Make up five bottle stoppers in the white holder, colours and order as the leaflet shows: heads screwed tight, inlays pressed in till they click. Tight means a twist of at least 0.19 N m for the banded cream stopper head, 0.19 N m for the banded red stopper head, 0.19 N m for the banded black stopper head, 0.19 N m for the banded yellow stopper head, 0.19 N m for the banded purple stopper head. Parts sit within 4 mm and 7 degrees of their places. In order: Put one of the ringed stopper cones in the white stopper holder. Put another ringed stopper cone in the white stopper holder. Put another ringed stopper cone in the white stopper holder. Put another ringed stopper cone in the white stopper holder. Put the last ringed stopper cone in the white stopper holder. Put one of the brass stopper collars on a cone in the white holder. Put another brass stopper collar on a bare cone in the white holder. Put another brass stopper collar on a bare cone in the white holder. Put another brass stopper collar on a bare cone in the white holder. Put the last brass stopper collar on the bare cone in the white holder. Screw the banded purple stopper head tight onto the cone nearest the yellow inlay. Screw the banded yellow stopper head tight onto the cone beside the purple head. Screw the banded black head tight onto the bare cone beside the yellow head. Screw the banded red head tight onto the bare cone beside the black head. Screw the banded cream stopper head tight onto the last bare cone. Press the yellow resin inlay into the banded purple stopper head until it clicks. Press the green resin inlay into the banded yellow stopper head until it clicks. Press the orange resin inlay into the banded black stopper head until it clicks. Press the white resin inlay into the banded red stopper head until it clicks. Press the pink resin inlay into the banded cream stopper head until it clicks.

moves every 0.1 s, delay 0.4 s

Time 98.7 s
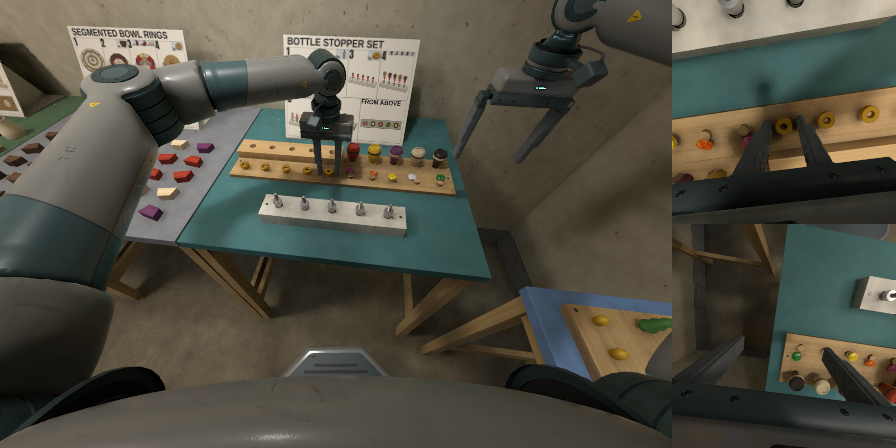C554 R587583360499600500401499512128e643528297 L493614382500600500401500513041e418544341

hold
L499495499
L500490498
L502483495
L506477490
L517473478
L528471465e514479500
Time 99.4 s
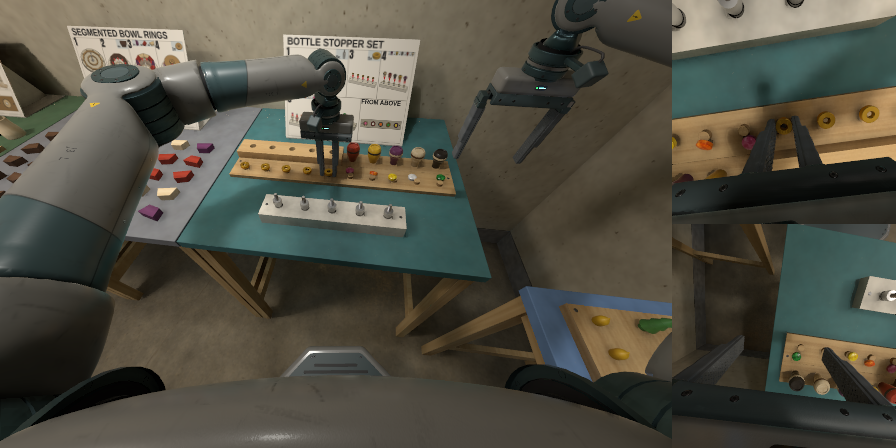C554 R587583360499600500401499512128e643528297 L493614382500600500401500513026e418543341

L538473454e521480501
L542476447
L545478444
L545479442
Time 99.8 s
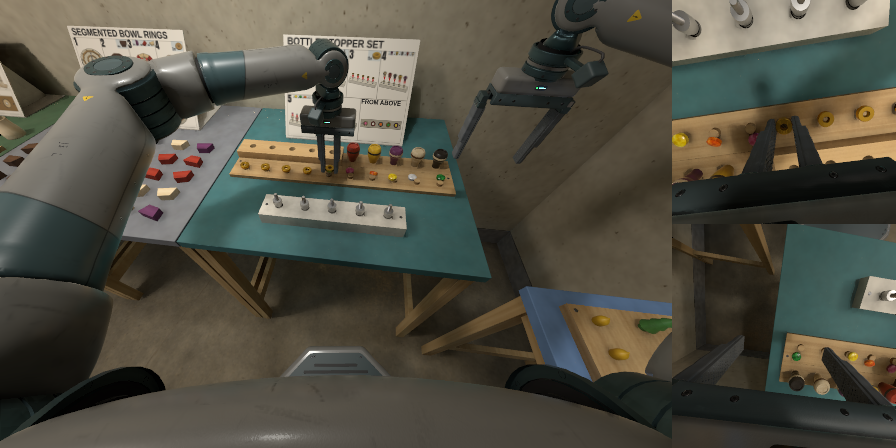C554 R587583360499600500401499512128e643528297 L496608379500600500401500513026e420539340

L546479442
L546480442500500500500
L545484443
L543489446
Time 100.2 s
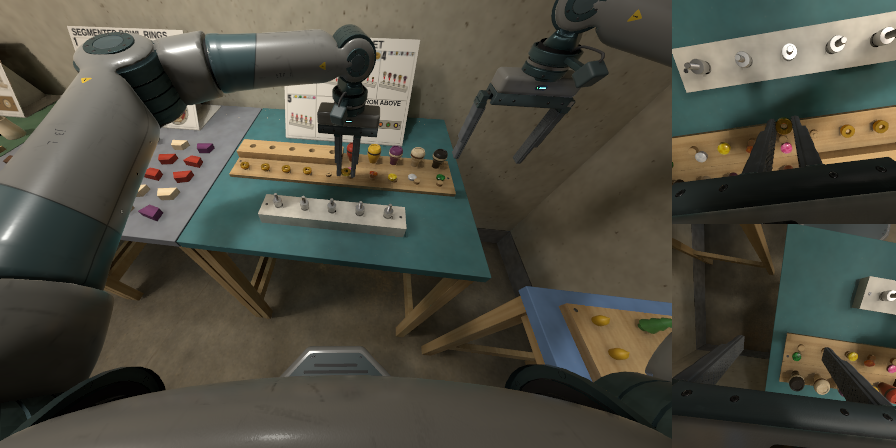C554 R587583360499600500401499513128e643528297 L509600364500600500401500513026e428533341

L533499458
L522507472
L510509485
L503507493
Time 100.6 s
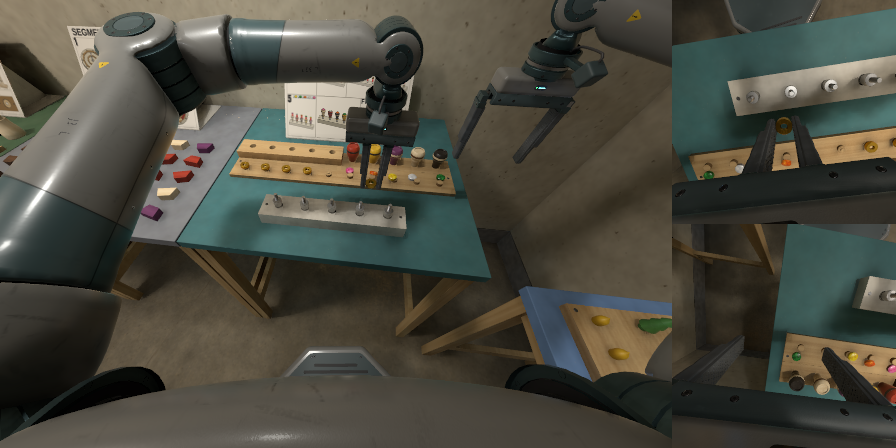C554 R586583360499600500401499512128e643528297 L521595348499600501401499513026e437529341

hold
hold
hold
hold
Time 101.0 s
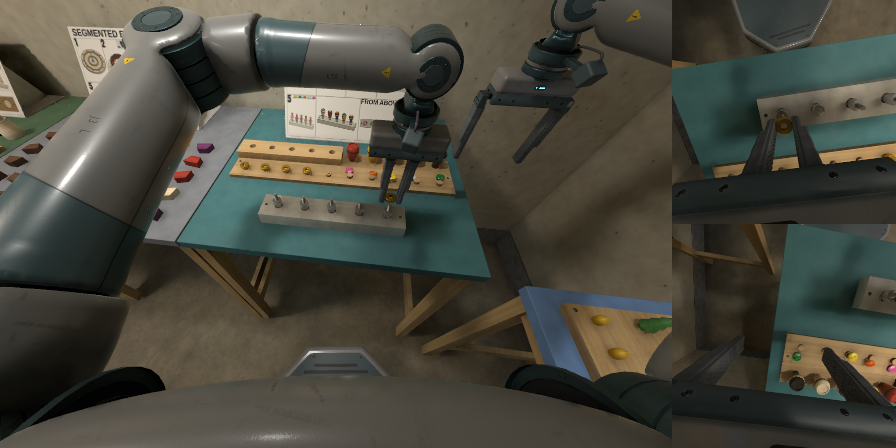C554 R586583360499600500401499512128e643528297 L530596338499600500401499513026e445529340

L500503499
L500506500
L500510500
L500511500
L499513499
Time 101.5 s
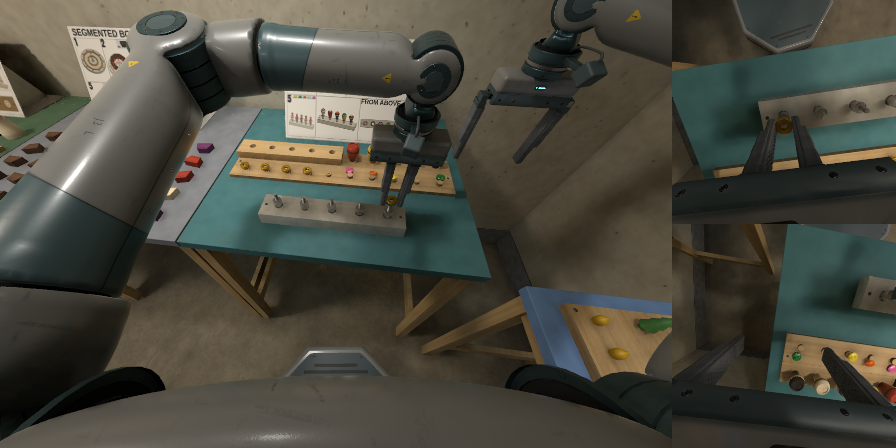C554 R586583360499600500401499512128e643528297 L530597337500600500401500513026e445530340

L499514499
L499513499
L499510499
L499506499
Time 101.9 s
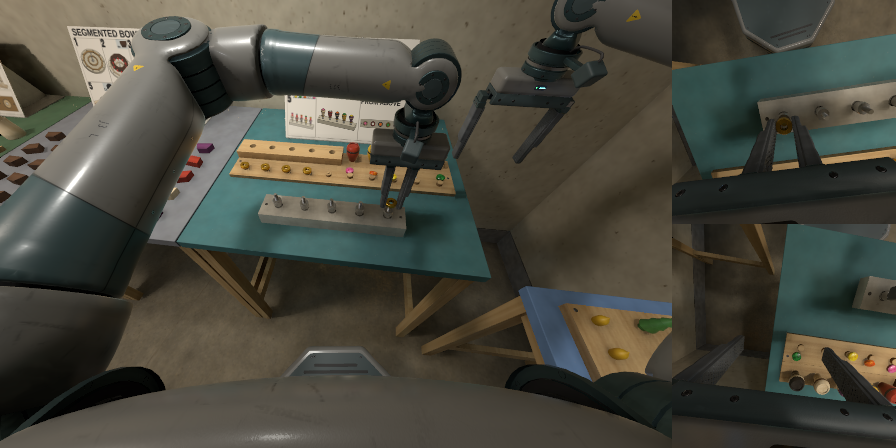C554 R586583360499600500401499512128e643528297 L531600338500600500401500513026e446532341

L499503499500500500516
hold
hold
hold
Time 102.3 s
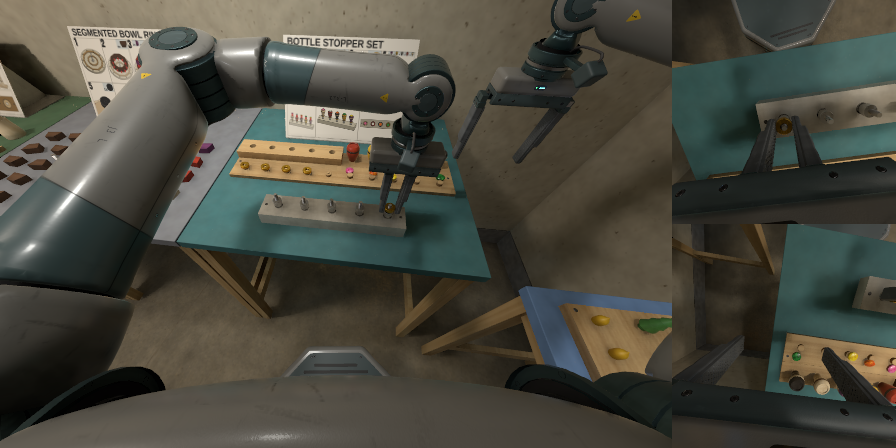C554 R586583360499600500401499512128e643528297 L531604338500600500401500513026e446534341

hold
hold
L499491499
L499483499
L497471501
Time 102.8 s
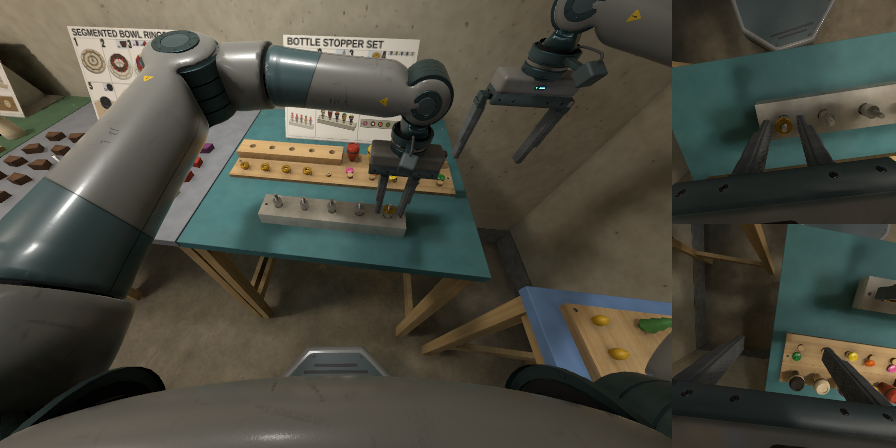C554 R586583360499600500401499512128e643528297 L531605338499600500401499513042e446534341

L492466505e492480497
L478470517e479484498
L463478530e465490499
L451491540e454501500
L444502545e450508500
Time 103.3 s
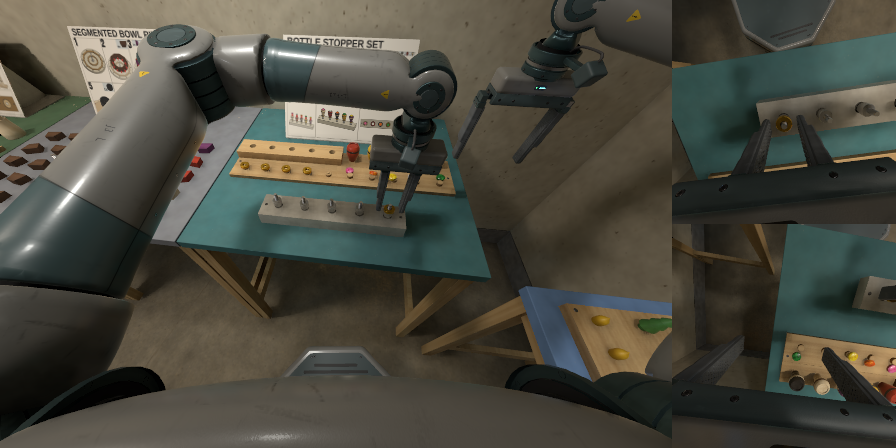C554 R586583360499600500401499512128e643528297 L530601338500600500401500513042e446532341

L442510547
L442513547500500500500
L442515548
L441515548
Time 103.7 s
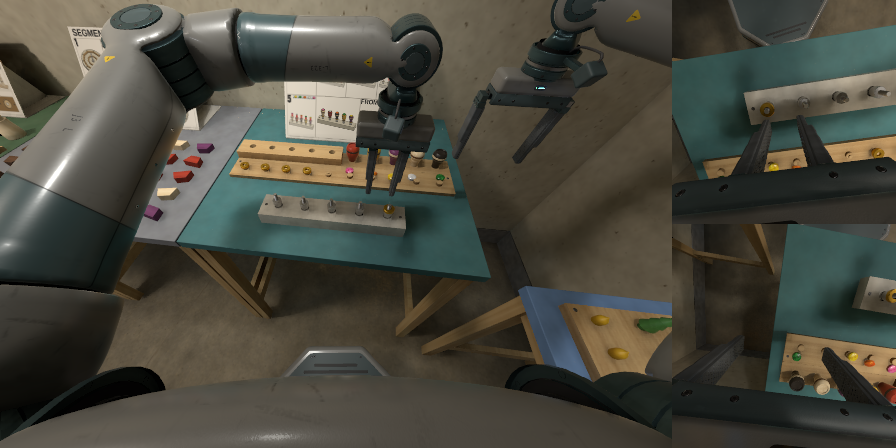C554 R586583360499600500401499512128e643528297 L520594347500600500401500513042e433529340

L441516548
L441516548
L442515547
L446515544
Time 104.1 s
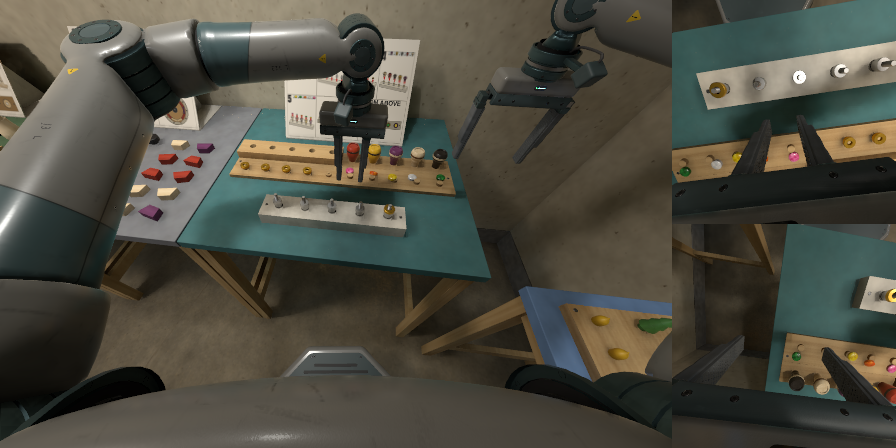C554 R586583360499600500401499513128e643528297 L503598362500600500401500513042e419533340

L458517534
L472518522
L485514511
hold
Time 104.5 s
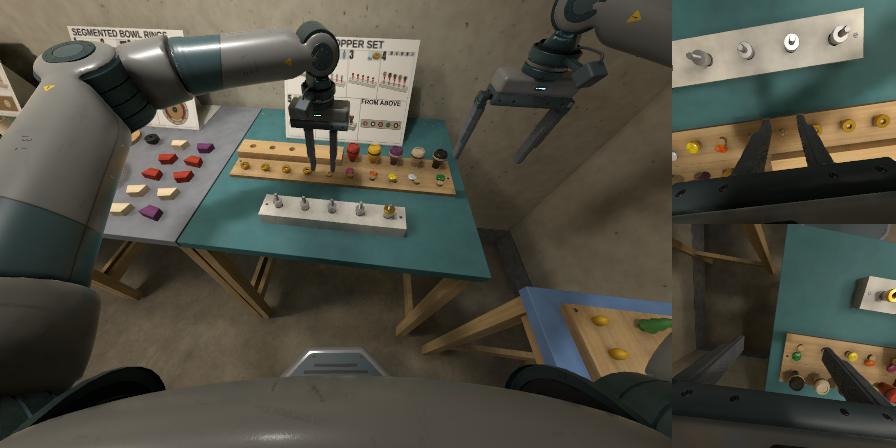C554 R587583360499600500401499512128e643528297 L488602375500600499401500513042e411537338

L497503501
hold
hold
hold
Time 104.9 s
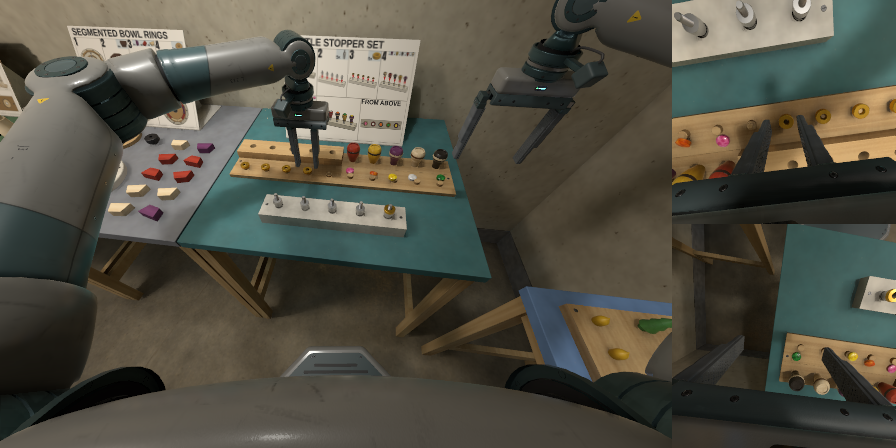C554 R587583360499600500401499512128e643528297 L477608384500600499401500513042e406541337

L499504499
L500509500
L500512500
L500513500
L499511499
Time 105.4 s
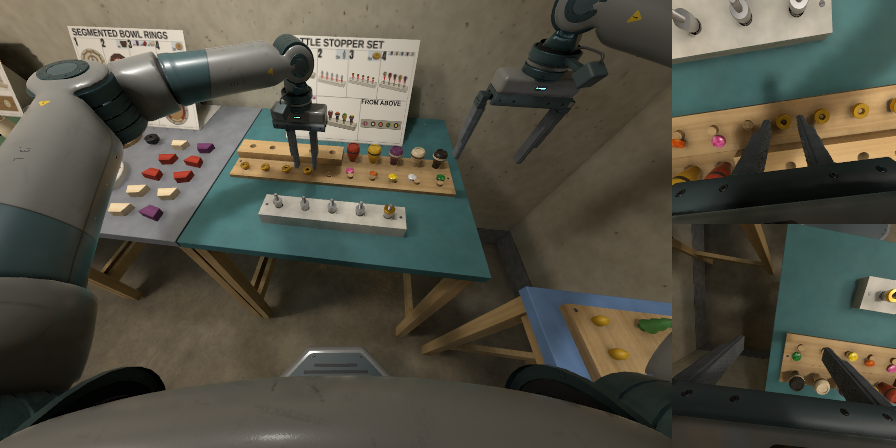C554 R587583360499600500401499513128e643528297 L477609384500600500401500513042e405541337

L499508499
L499505499
hold
hold
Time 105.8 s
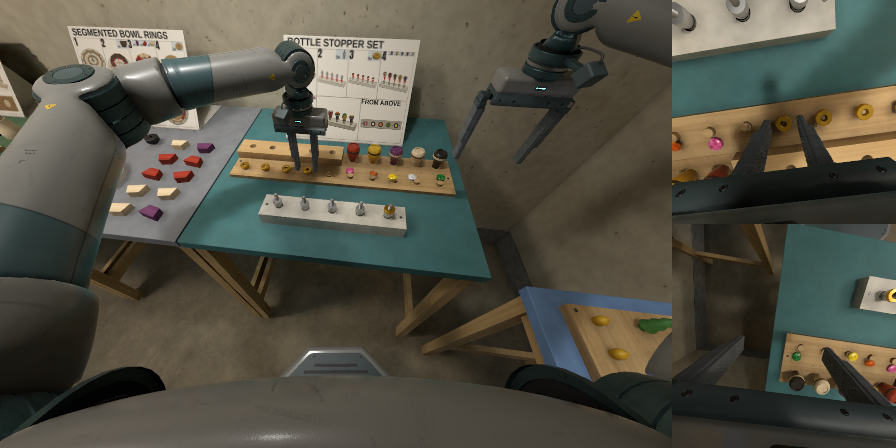C554 R587583360499600500401499513128e643528297 L477612385500600500401500513042e406544337

hold
L499499499500500499460
L499499499500500499460
L499499499500500500474
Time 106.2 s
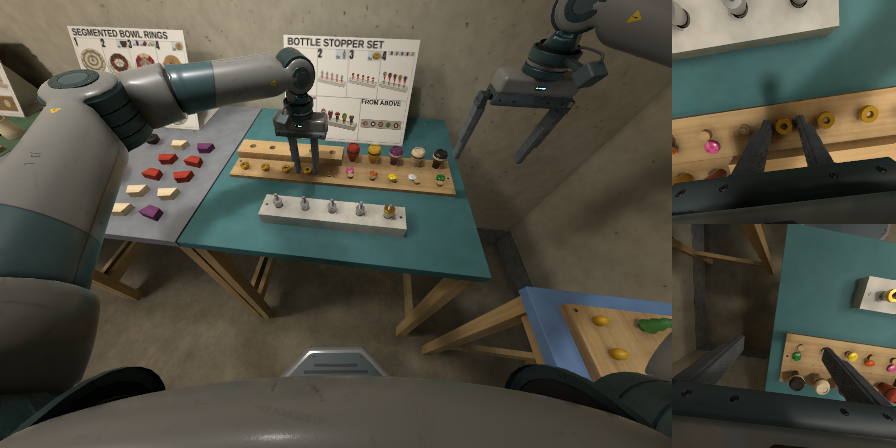C554 R587583360499600500401499512128e643528297 L477614385500600500401500513042e405544337

hold
hold
hold
L499495499
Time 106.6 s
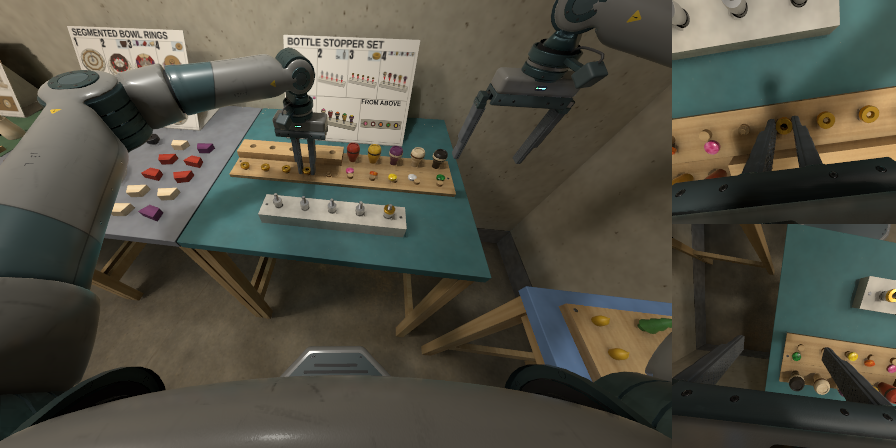C554 R587583360499600500401499512128e643528297 L477614385500600500401500513026e405545337

L500490498
L503484495
L507479489e504485500
L517476477e505485500
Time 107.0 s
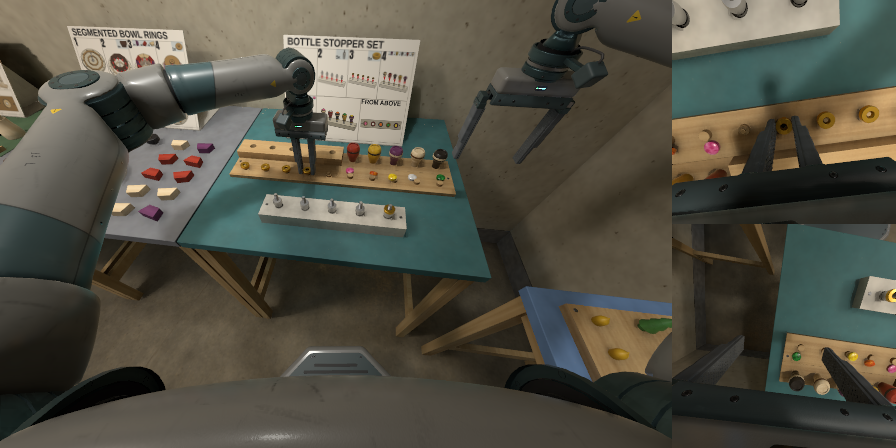C554 R587583360499600500401499512128e643528297 L477614385500600500401500513026e405544337

L527474465e509483501
L536475454e515486503
L541477448e520485504
L543479445e522485504
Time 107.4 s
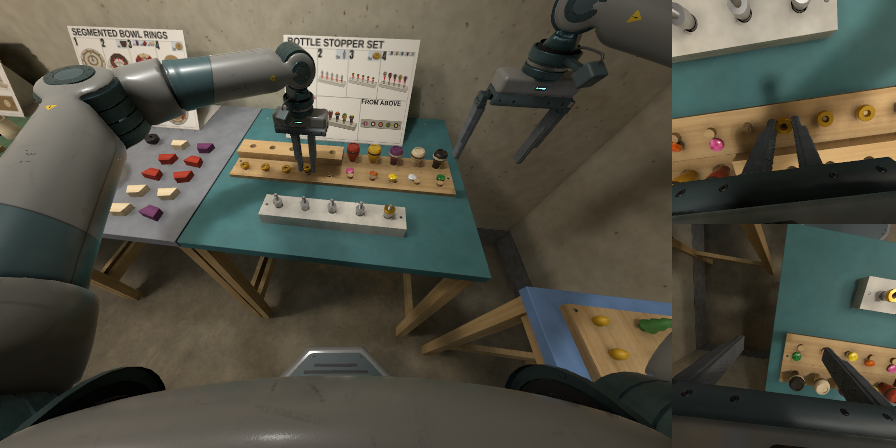C554 R587583360499600500401499512128e643528297 L477611384500600500401500513026e406542337

L544480444
L544480444
L544481444
L543484445
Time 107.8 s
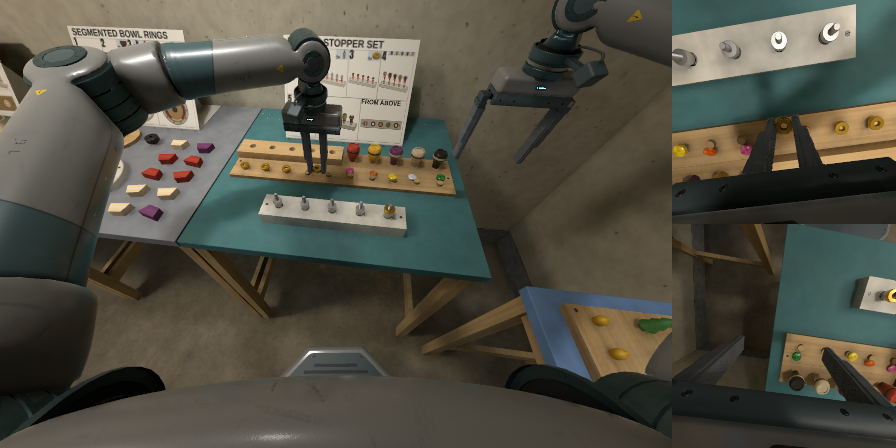C554 R587583360499600500401499512128e643528297 L487603372500600501401500513026e409537338

L541489448
L532496458
L522503470
L512505483
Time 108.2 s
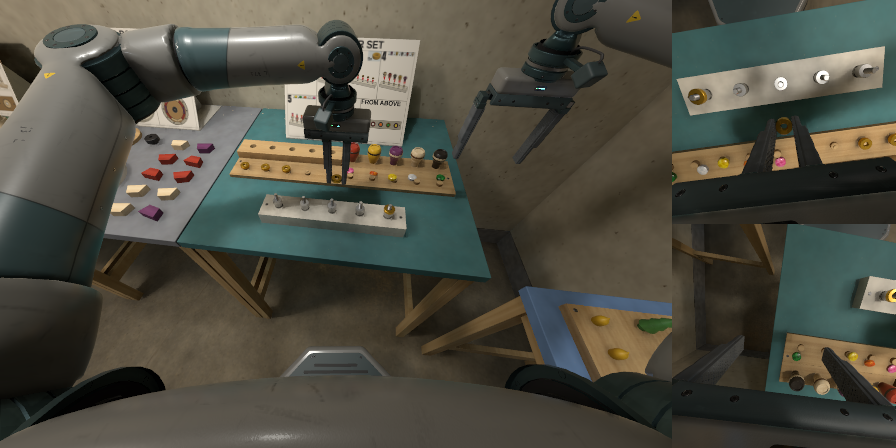C554 R587583360499600500401499512128e643528297 L502597353500600501401500513026e420531339

L505504491
L501501496500500499500
L500500498
hold
